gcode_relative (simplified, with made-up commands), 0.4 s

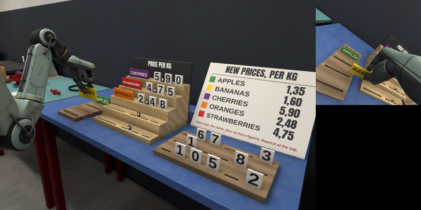R 455 280 144, 14 1 -99, 97 18 14, 0, tips 19 46 149, 22 66 151, 8 52 80, -14 49 71. Base. Camera 189 -633 369, 56 77 -31, 81 -58 2

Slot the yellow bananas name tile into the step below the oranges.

G91 G1 X60.4 Y-67.4 Z-3.0 A-1.3 B0.7 C-0.5 S0.0
